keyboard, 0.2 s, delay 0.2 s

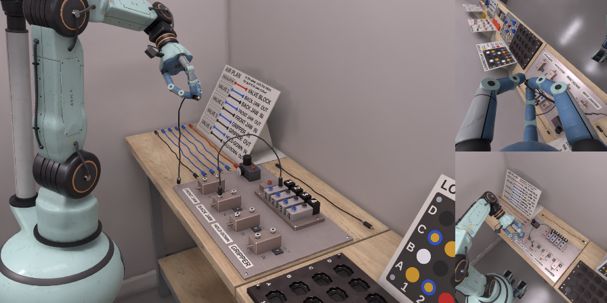R -103 376 1119, 40 64 -65, -34 76 55, 13, tips 0 -20 147, 3 1 144, -19 9 150. Camera 755, -1 44 90, 100 2 0

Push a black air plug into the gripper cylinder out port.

> x13
